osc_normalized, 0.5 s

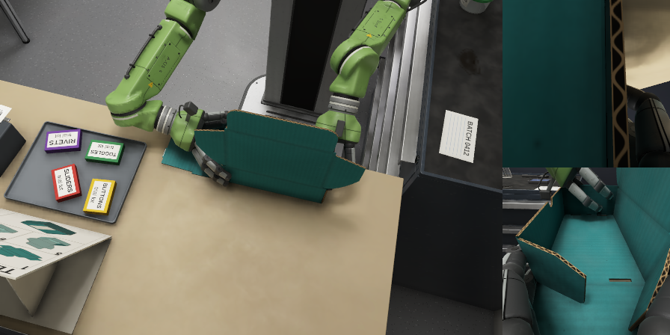R 505 -74 28, -3 97 -26, 100 4 4, 126, tips 19 -69 148, 18 88 138, -18 85 140, -18 -70 148. L 544 129 40, 79 2 -61, -3 100 0, 3, tips 19 12 143, 18 -7 142, -18 -7 142, -18 12 143. Base. Camera 965 71 841, -45 -11 -88, -27 96 2

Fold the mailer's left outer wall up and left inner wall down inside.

[0.158, 0.014, -0.010, 0.000, 0.000, 0.000, -1.00, 0.000, 0.000, 0.000, 0.000, 0.000, 0.000, 0.000, 0.000, 0.000, 0.000, 0.000, 0.000, 0.158, 0.004, 0.006, 0.000, 0.000, 0.000, 1.00, 0.000, 0.000, 0.000, 0.000, 0.000, 0.000, 0.000, 0.007, -0.007, 0.000, 0.000, 0.000, 0.000, 0.000, 0.000]
